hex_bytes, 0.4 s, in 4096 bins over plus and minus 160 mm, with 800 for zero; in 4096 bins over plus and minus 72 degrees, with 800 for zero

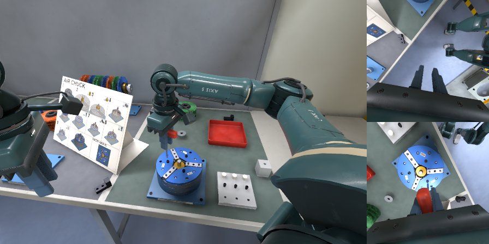R -53 353 398, -4 100 2, -48 0 -88, 17. L -248 262 188, 0 100 0, 37 0 -93, 22. Base. Head -37 34. Camera 521, 0 57 82, 100 0 0

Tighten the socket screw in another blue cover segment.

808801843800800800FEE800800800800800800CD0800800800800800
